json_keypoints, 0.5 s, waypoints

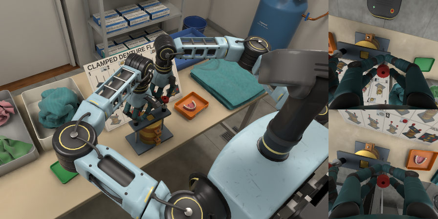R 507 -62 206, 0 0 -100, 20 -98 0, 0, tips 19 -10 127, 19 5 126, -19 20 131, -19 -21 130. L 475 63 206, 0 0 -100, -17 99 0, 0, tips 19 9 127, 19 -5 125, -19 -20 130, -19 20 130. Base. Camera -21 401 900, 50 -46 -74, -62 -78 7
{"right": {"points": [507.0, -61.7, 326.2, 505.2, -51.8, 206.2, 509.3, -71.4, 206.2], "thumb": [18.6, -9.8, 127.2], "index": [18.6, 4.5, 125.5], "middle": [-18.6, 20.2, 130.7], "ring": [-18.6, -20.9, 130.5]}, "left": {"points": [475.3, 62.9, 325.6, 473.5, 72.5, 205.6, 476.9, 52.7, 205.6], "thumb": [18.9, 9.2, 127.0], "index": [18.6, -4.6, 125.5], "middle": [-18.6, -20.1, 130.3], "ring": [-18.6, 20.4, 130.4]}, "base": [0.0, 0.0, 0.000]}

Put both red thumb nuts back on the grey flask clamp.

{"right": {"points": [507.5, -61.6, 312.4, 505.6, -51.9, 192.4, 509.7, -71.5, 192.4], "thumb": [18.6, -8.7, 126.3], "index": [18.6, 3.4, 125.1], "middle": [-18.6, 1.6, 123.5], "ring": [-18.6, -2.3, 123.5]}, "left": {"points": [473.4, 63.8, 312.4, 471.9, 74.2, 192.4, 475.0, 54.0, 192.4], "thumb": [18.9, 8.1, 126.5], "index": [18.6, -2.6, 124.7], "middle": [-18.6, -2.5, 123.7], "ring": [-18.6, 2.7, 123.8]}, "base": [0.1, -0.7, 0.000]}
